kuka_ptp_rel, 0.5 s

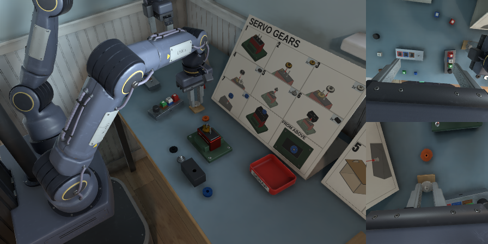R joints -10 36 10 79 -26 74 -62, 522 -127 34, 0 -1 -100, -100 1 0, 22. L joints -32 39 -2 48 -16 103 27, 512 48 208, 0 0 -100, 0 -100 0, 110. Torso joints 285. Base. Camera 128 -775 662, 33 64 -69, 85 -53 -8

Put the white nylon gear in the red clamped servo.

R: PTP_REL {A1 -0.37, A2 -0.52, A3 0.21, A4 -1.43, A5 0.28, A6 1.95, A7 -0.33}
R: GRIP(16.9)
